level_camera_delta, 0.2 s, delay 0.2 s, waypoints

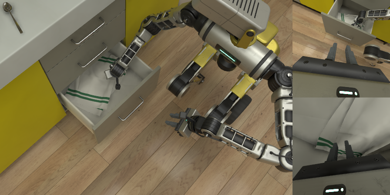R -91 1568 817, -17 91 38, -92 0 -40, 22. L 182 1205 417, -61 70 37, 52 0 86, 28. Camera 1765, 6 92 39, 100 -6 0

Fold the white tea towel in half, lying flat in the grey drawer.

R537518516485490493500 L500500500500501500500
